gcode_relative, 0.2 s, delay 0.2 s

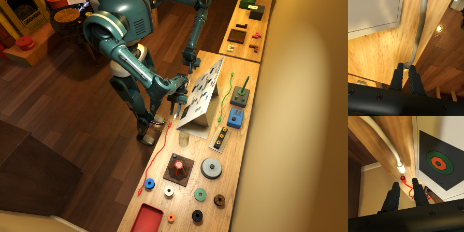R 355 -206 49, 6 -67 -74, 100 1 7, 27. L 346 193 64, 7 45 -89, -100 -3 -10, 13. Base. Camera 580 -775 996, -20 49 -85, 93 35 -1

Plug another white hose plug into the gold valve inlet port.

T1 G91 G1 X0.6 Y2.6 Z-2.2 A0.3 B-0.1 C0.0 S27.1
T2 G91 G1 X0.4 Y0.1 Z0.2 A-1.5 B0.2 C0.1 S6.4
